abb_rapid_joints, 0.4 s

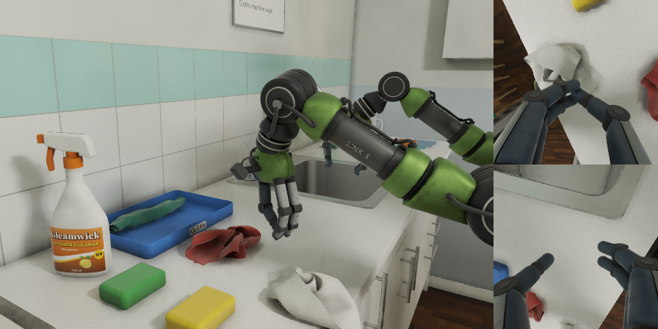R joints -11 16 109 5 -75 171, 624 -110 131, 18 0 -98, -92 -34 -17, 60, tips 0 -39 146, 12 38 147, -12 38 147. L joints 12 24 97 15 -99 149, 584 322 106, -22 9 -97, 89 -39 -24, 0, tips 0 2 144, 12 -3 146, -12 -3 146. Torso joints 694. Base. Camera 281 896 381, 53 -81 -24, -84 -55 1
T_ROB_R: MoveAbsJ [-11.1,16.1,108.6,4.6,-75.0,170.7], vmax, fine, tool0;
T_ROB_R: g_MoveTo 59.6;
T_ROB_R: Set_thumb [0.0,-39.0,145.6];
T_ROB_R: Set_index [11.5,37.8,146.8];
T_ROB_R: Set_middle [-11.5,37.7,147.0];
T_ROB_L: MoveAbsJ [12.3,23.8,97.1,15.2,-98.9,149.4], vmax, fine, tool0;
T_ROB_L: g_MoveTo 0.0;
T_ROB_L: Set_thumb [0.0,2.0,143.8];
T_ROB_L: Set_index [11.5,-2.7,145.8];
T_ROB_L: Set_middle [-11.5,-2.7,145.9];
Set_torso [694.3];
Set_base [0.0,0.0,0.0];

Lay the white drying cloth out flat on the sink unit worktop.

T_ROB_R: g_MoveTo 59.9;
T_ROB_R: Set_thumb [0.0,-39.1,145.6];
T_ROB_R: Set_middle [-11.5,38.1,147.0];
T_ROB_L: MoveAbsJ [14.3,17.9,96.6,22.7,-88.0,141.4], vmax, fine, tool0;
T_ROB_L: g_MoveTo 19.8;
T_ROB_L: Set_thumb [0.0,22.6,145.3];
T_ROB_L: Set_index [11.5,-21.5,146.7];
T_ROB_L: Set_middle [-11.5,-21.8,146.7];
Set_base [0.0,-0.1,0.0];
